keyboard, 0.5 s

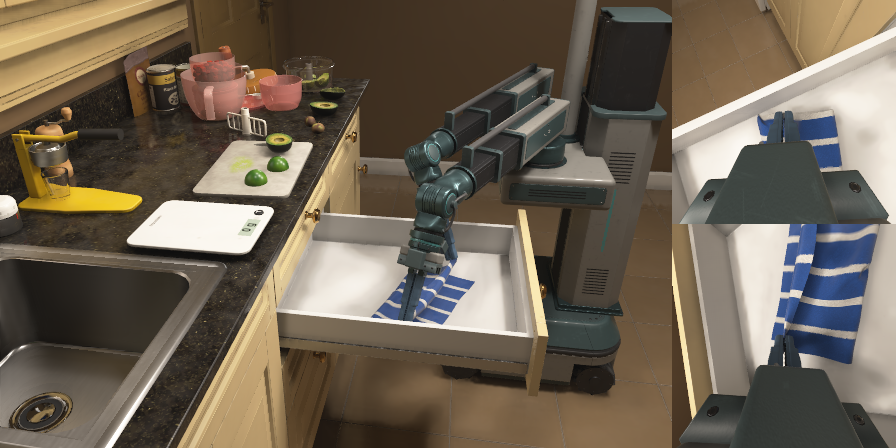R 249 727 1180, 26 85 -47, -79 46 40, 2. L 121 729 953, -27 85 -45, -85 0 52, 2. Camera 1420, -1 48 88, 100 3 0

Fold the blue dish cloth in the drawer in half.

R> f19 z2 L> f18 z2
